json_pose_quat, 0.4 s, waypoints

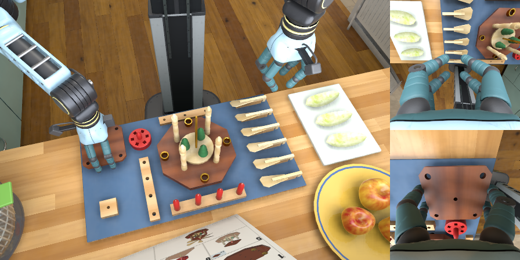R 498 -221 31, 0 -1 -100, -98 -17 0, 109, tips 18 -62 132, 19 64 131, -19 64 131, -19 -61 131. L 471 211 230, 0 0 -100, 18 -98 0, 20, tips 19 18 131, 19 -18 131, -19 -17 131, -19 18 131. Base. Camera 886 -4 738, -51 4 -86, 8 100 0
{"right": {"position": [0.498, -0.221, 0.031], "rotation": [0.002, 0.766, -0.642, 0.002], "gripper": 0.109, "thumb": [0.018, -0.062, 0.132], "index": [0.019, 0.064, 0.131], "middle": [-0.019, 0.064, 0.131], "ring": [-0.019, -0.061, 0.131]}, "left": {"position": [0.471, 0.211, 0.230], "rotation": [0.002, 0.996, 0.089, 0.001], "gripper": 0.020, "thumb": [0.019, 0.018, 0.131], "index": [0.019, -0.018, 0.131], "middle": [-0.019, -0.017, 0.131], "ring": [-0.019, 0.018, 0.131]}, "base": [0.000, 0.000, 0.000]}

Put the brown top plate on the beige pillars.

{"right": {"position": [0.503, -0.202, 0.132], "rotation": [0.002, 0.766, -0.643, 0.002], "gripper": 0.094, "thumb": [0.018, -0.053, 0.134], "index": [0.019, 0.050, 0.135], "middle": [-0.019, 0.049, 0.135], "ring": [-0.019, -0.044, 0.134]}, "left": {"position": [0.470, 0.211, 0.230], "middle": [-0.019, -0.018, 0.131]}}
